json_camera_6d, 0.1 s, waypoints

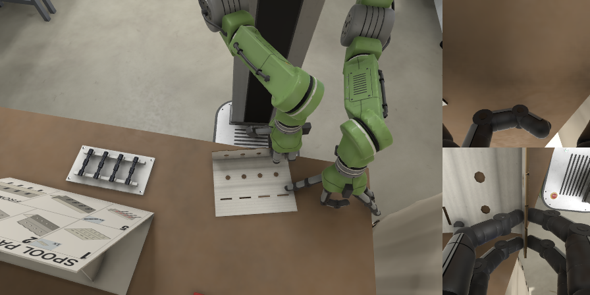R 155 14 715, 7 45 89, -6 -89 45, 0, tips 19 2 141, 18 17 145, -18 17 145, -18 2 142. L 286 148 699, 3 69 73, 99 9 -13, 126, tips 18 99 131, 18 -113 118, -18 22 97, -18 103 128. Base. Camera 692, -1 -45 -89
{"right": {"position": [0.155, 0.014, 0.715], "rotation": [-0.996, 0.087, 0.031, -0.064, -0.890, 0.452], "gripper": 0.000, "thumb": [0.019, 0.002, 0.141], "index": [0.018, 0.017, 0.145], "middle": [-0.018, 0.017, 0.145], "ring": [-0.018, 0.002, 0.142]}, "left": {"position": [0.286, 0.148, 0.699], "rotation": [0.159, -0.720, 0.675, 0.987, 0.093, -0.132], "gripper": 0.126, "thumb": [0.018, 0.099, 0.131], "index": [0.018, -0.113, 0.118], "middle": [-0.018, 0.022, 0.097], "ring": [-0.018, 0.103, 0.128]}, "base": [0.000, 0.000, 0.000]}

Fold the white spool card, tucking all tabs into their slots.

{"right": {"position": [0.154, 0.008, 0.732], "rotation": [-0.998, 0.068, 0.006, -0.049, -0.770, 0.636], "gripper": 0.005, "thumb": [0.019, -0.001, 0.142], "index": [0.018, 0.020, 0.145], "middle": [-0.018, 0.019, 0.145], "ring": [-0.018, -0.001, 0.143]}, "left": {"position": [0.288, 0.150, 0.712], "rotation": [0.179, -0.720, 0.670, 0.978, 0.059, -0.199], "gripper": 0.126, "thumb": [0.018, 0.099, 0.131], "index": [0.018, -0.096, 0.135], "middle": [-0.018, 0.021, 0.097], "ring": [-0.018, 0.104, 0.128]}, "base": [-0.001, 0.000, 0.000]}
